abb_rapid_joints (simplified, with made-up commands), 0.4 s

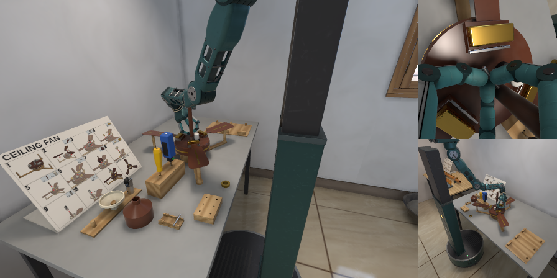R joints 29 24 63 -34 -77 -154, 370 -274 848, -50 -1 -86, -44 87 24, 3, tips 0 -9 135, 11 6 136, -7 4 136. Torso joints 776. Base. Camera -65 596 1249, 34 -85 -41, -93 -36 -3
MoveAbsJ [29.2,23.9,63.3,-34.1,-76.9,-153.9], v10, fine, tool0;
g_MoveTo 3.4;
Set_thumb [0.0,-9.0,135.0];
Set_index [11.0,6.3,135.5];
Set_middle [-7.2,4.1,135.6];
Set_torso [775.9];
Set_base [0.0,0.0,0.0];

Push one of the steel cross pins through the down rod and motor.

MoveAbsJ [29.2,23.8,63.6,-34.1,-77.1,-154.0], v10, fine, tool0;
g_MoveTo 6.0;
Set_thumb [0.0,-14.0,135.6];
Set_index [11.5,6.9,135.0];
Set_middle [-11.7,6.6,135.1];
